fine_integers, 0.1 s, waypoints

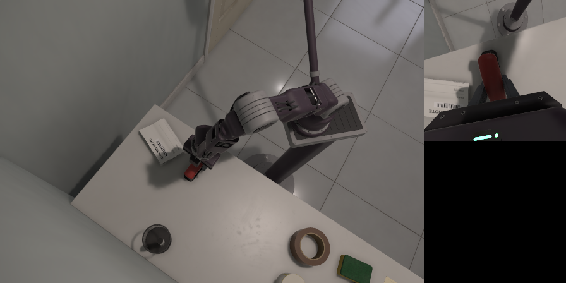R 460 34 814, 0 0 -100, -67 74 0, 37. Camera 574 325 1844, -16 -33 -93, -98 20 9
45957,3352,81396,-11351,29287,-51,3729

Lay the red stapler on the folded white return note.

45976,3351,81448,-11449,29250,-8,5
